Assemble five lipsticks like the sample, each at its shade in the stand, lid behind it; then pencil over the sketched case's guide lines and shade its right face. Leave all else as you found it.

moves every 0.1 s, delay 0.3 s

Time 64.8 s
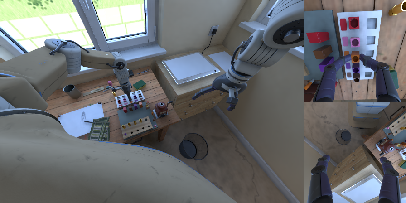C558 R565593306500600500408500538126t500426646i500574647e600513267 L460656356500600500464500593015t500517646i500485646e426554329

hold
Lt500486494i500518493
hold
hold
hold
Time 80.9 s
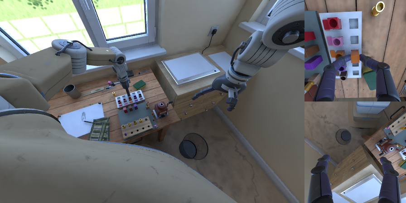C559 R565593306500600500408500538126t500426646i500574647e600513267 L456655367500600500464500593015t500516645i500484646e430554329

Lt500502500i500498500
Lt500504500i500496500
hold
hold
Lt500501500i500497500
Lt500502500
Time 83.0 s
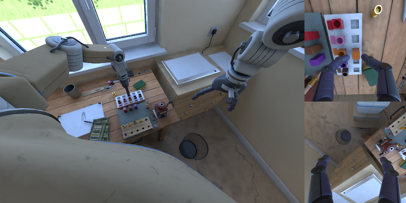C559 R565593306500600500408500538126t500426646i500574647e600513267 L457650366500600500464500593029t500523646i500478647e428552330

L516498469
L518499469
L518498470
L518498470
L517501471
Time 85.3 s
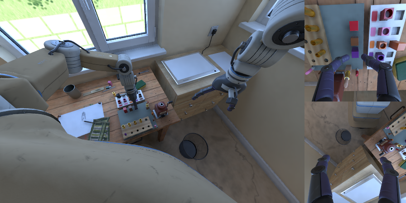C558 R565593306500600500408500538126t500426646i500574647e600513267 L472649339500600500464500593029t500523646i500478647e426554329

L500506499
L500506498
hold
L501500499
hold
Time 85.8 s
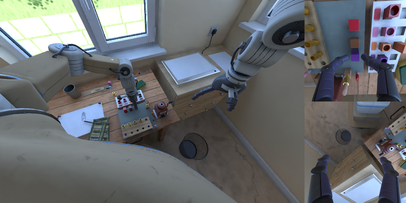C558 R565593306500600500408500538126t500426646i500574647e600513267 L472653339500600500464500593029t500523646i500478647e427557328

Lt500494500i500505500
hold
Lt500494500i500505500
Lt500494500i500505500
Lt500499500i500501500
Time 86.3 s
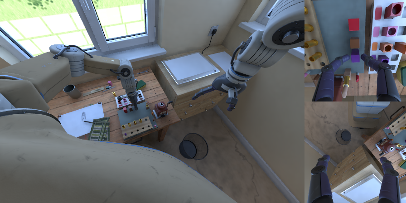C558 R565593306500600500408500538126t500426646i500574647e600513267 L472655339500600500464500593027t500522646i500478647e427557328

Lt500495498i500508497
L500499498t500490495i500516493
Lt500486494i500520491
Li500519492
hold
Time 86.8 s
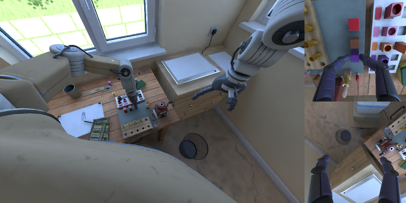C558 R565593306500600500408500538126t500426646i500574647e600513267 L472654339500600500464500593018t500517647i500482647e427557328

hold
L500489499
L500479499
L500476499
L500477499e501485504
L501477499
L500477501e502483504
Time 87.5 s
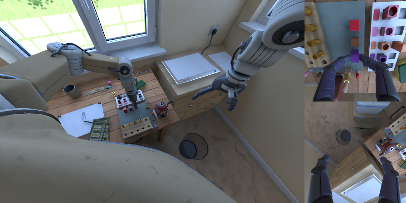C558 R565593306500600500408500538126t500426646i500574647e600513267 L472652339500600500464500593015t500516646i500484646e426555329

L498483512
L495491524e506488503
L493496530
L493498532
L492499531
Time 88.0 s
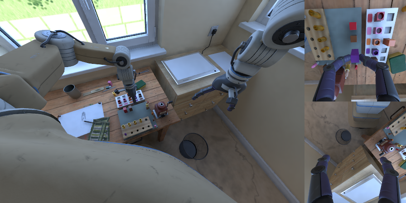C558 R565593306500600500408500538126t500426646i500574647e600513267 L472640340500600500464500593015t500516646i500484646e425547330

L492498532
L492499531
L494501528
L496506523
L498512516
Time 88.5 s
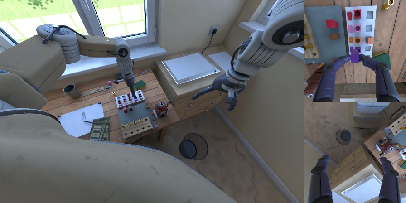C559 R565593306500600500408500538126t500426646i500574647e600513267 L467639359500600499464501593015t500516646i500484646e429545331

L499517507
L500518500
L500512498
L500505498
L500502497
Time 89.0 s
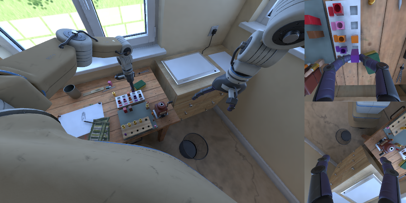C559 R565593306500600500408500538126t500426646i500574647e600513267 L465645370500600499464501593015t500516646i500484646e439549331

L500501497
L500501497
L500501497
L500501498
L500501498
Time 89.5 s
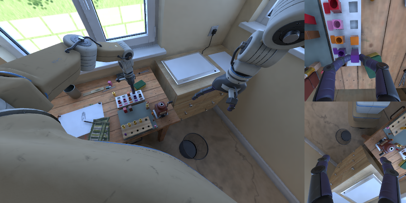C559 R565593306500600500408500538126t500426646i500574647e600513267 L465649371500600500464500593015t500516646i500484646e440552330

hold
hold
hold
hold
hold
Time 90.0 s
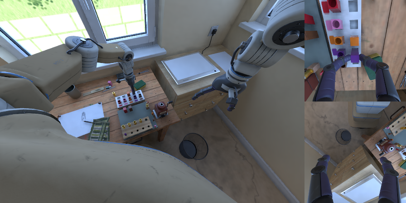C559 R565593306500600500408500538126t500426646i500574647e600513267 L465651370500600500464500593015t500516646i500484646e441553330

L500497497
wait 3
L499498497
hold
L499499498
L500501498
L500502497
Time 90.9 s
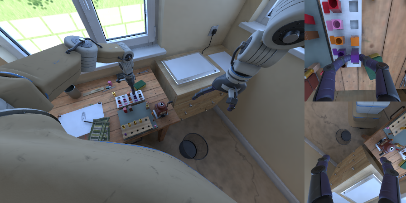C559 R565593306500600500408500538126t500426646i500574647e600513267 L465651370500600500464500593015t500516646i500484646e440552330

L500501497
L500501497
L500501497
L500502497
L500502498
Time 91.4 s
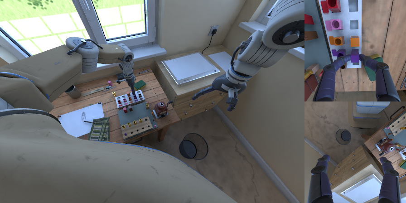C559 R565593306500600500408500538126t500426646i500574647e600513267 L465652370500600500464500593015t500516646i500484646e441553330

L500501498
L501501497
L500501497
L500501497
L500497497
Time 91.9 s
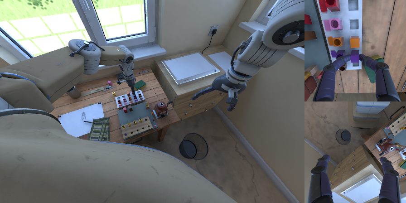C559 R565593306500600500408500538126t500426646i500574647e600513267 L465654370500600500464500593015t500516646i500484646e442555329

L500497497
hold
hold
hold
hold
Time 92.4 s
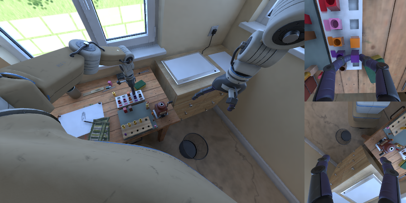C559 R565593306500600500408500538126t500426646i500574647e600513267 L465654370500600500464500593015t500516646i500484646e442555329

Lt500493497i500510496
Lt500499500i500501500
Lt500502500i500498500
Lt500504500i500496500
Lt500504500i500496500
hold
Lt500503500
hold
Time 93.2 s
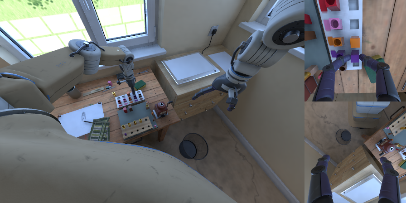C559 R565593306500600500408500538126t500426646i500574647e600513267 L465654370500600500464500593020t500518646i500481646e442555329

Li500499500
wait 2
L500489498
L500481497
L499478493
L499479488
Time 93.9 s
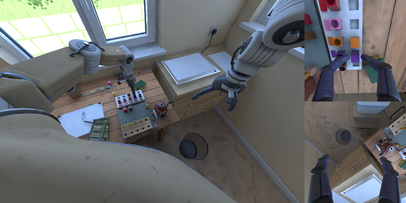C559 R565593306500600500408500538126t500426646i500574647e600513267 L465654370500600500464500593028t500523646i500478646e442555329

L498485479
L498492472
L497498469
L498499469
L498499469
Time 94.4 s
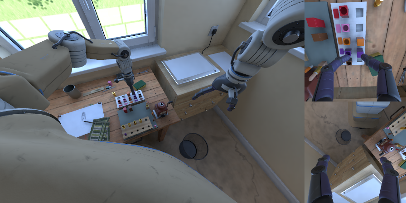C559 R565593306500600500408500538126t500426646i500574647e600513267 L465645364500600500464500593028t500523646i500478646e432548331

L499499468
L498499467
L498500467
L499502470
L500503474
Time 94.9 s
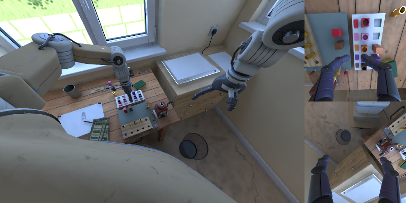C558 R566593306500600500408500538126t500426646i500574647e600513267 L464645348500600500464500593028t500523646i500478646e422549329

L500502483
L500500493500501500500
hold
hold
hold
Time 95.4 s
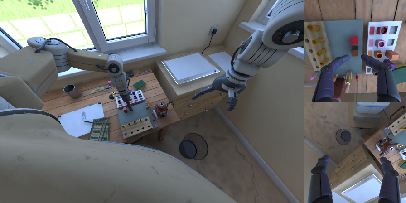C558 R566593306500600500408500538126t500426646i500574647e600513267 L463647336500600500464500593028t500523646i500478646e417551328

hold
L501499500
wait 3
L501502498
L501505498
L500507498
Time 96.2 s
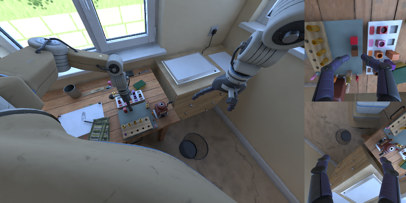C558 R566593306500600500408500538126t500426646i500574647e600513267 L463647336500600500465500594028t500523646i500478646e417551328

L500507499
L500507499
L500507498
L500507498
L500505498500499501500e506501501
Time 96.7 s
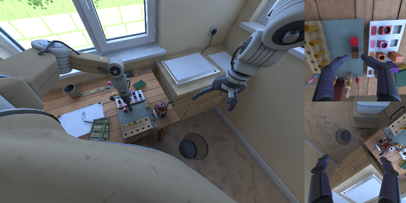C558 R566593306500600500408500538126t500426646i500574647e600513267 L463650336500600500465500594028t500523646i500478646e418553327

L500502498
L501500499
hold
Lt500495500i500504500
hold
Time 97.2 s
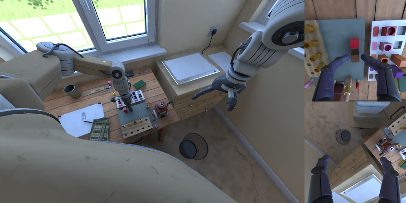C558 R566593306500600500408500538126t500426646i500574647e600514267 L463654336499600500464500593028t500523646i500478646e419555327

Lt500495500i500504500
Lt500495500i500504500
Lt500495500i500504500
Lt500498499i500503499
Lt500494497i500510496
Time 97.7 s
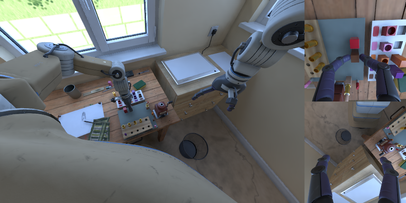C558 R566593306500600500408500538126t500426646i500574647e600514267 L463655336499600500464500593020t500518646i500481646e419555327

Lt500489495i500517493
Lt500487494i500519492
Lt500487495
hold
hold
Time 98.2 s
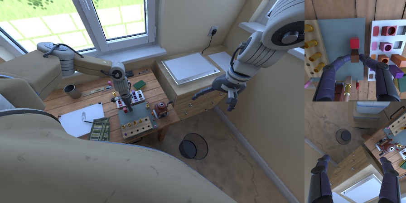C558 R566593306500600500408500538126t500426646i500574647e600514267 L463655336499600500464500593016t500516646i500483646e419555327

L500489499t500488495
L500479499
L501476499
L501477499
L501477499
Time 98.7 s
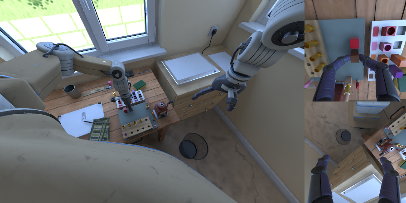C558 R566593306500600500408500538126t500426646i500574647e600514267 L463653336499600500464500593015t500515646i500483646e419554327

L502477502500500500500
L505484513
L509491524
L511495530
L511497531
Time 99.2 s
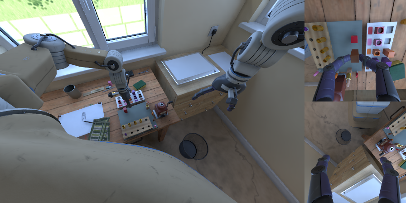C558 R566593306500600500408500538126t500426646i500574647e600514267 L463641337500600500464500593015t500515646i500483646e417548328

L510498531
L509498530
L510498530
L511498531
L511498530
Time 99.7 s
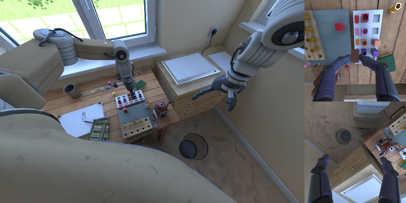C559 R565593306500600500408500538126t500426646i500574647e600514267 L468639352500600499464501593015t500515646i500483646e426546331

L510500529
L507506523
L504513515e544516490
L502518507
L501518501
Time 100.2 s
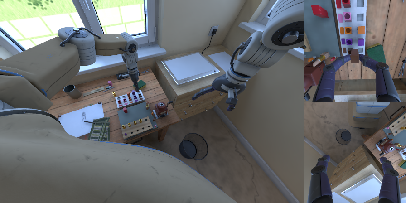C559 R565593306500600500408500538126t500426646i500574647e600514267 L474640369500600499464501593015t500515646i500483646e444547331

L500512498
L499506498
L498502497
L498501496
L498501496
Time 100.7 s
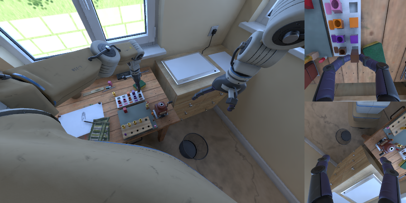C559 R565593306500600500408500538126t500426646i500574647e600513267 L475648374500600499464500593015t500515646i500483646e460555326

L499501497
L499501497
L499500496
L499499496
hold
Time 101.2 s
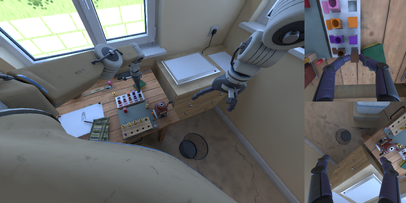C559 R565593306500600500408500538126t500426646i500574647e600513267 L475650375500600500464500593015t500515646i500483646e461557325

hold
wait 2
L498498495
L497498494
hold
L498498495
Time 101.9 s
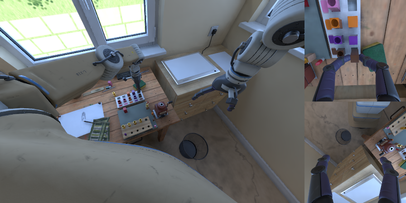C559 R565593306500600500408500538126t500426646i500574647e600513267 L475651375500600500464500593015t500515646i500483646e461558324

L499499496
L500499496
hold
hold
hold
